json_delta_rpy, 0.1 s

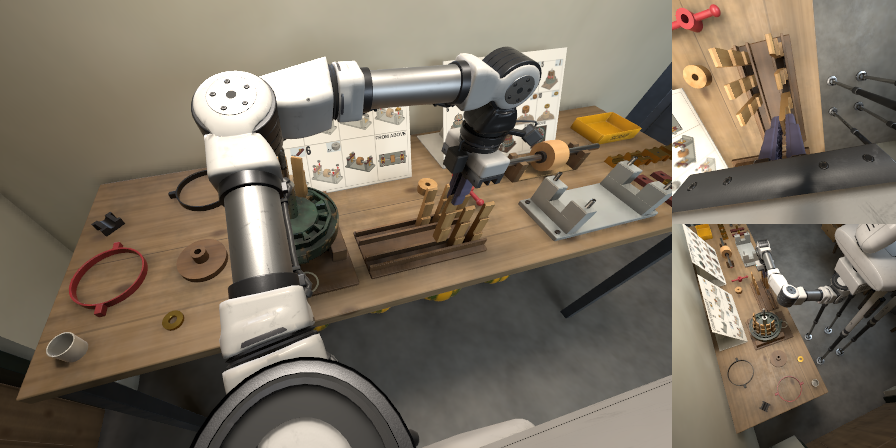R 576 -358 1023, -1 -1 -100, -100 -2 1, 7. Base. Camera 245 -20 1417, 63 -17 -76, -26 -96 0

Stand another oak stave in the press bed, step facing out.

{"arm": {"position": {"x": 8.1, "y": 13.6, "z": 5.9}, "rotation": {"roll": 0.0, "pitch": 0.2, "yaw": 6.6}, "grip": 0.00}}
